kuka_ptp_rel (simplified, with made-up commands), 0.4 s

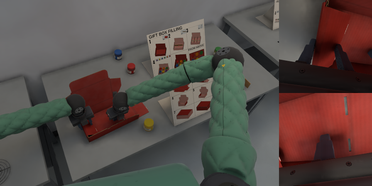R joints 88 40 -123 110 -116 46 -110, 687 -134 16, 17 17 -97, 21 -97 -14, 0. L joints 73 33 -99 106 71 -73 87, 675 25 54, 1 -7 -100, 18 -98 7, 44. Torso joints 781. Base. Camera 66 -16 1076, 56 -23 -80, -34 -94 4

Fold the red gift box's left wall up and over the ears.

L: PTP_REL {A1 -0.04, A2 -0.22, A3 -0.64, A4 -0.29, A5 -0.64, A6 -0.99, A7 0.32}
L: GRIP(36.2)
